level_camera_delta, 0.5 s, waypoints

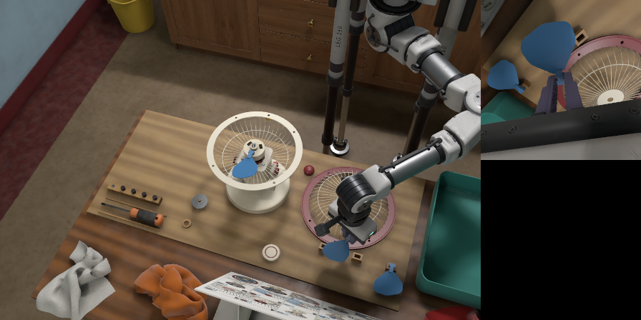R 174 1183 556, 4 100 3, -65 0 76, 13. Base. Camera 1297, -7 83 56, 100 8 0

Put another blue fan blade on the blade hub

R466438536500587502487 B500500500
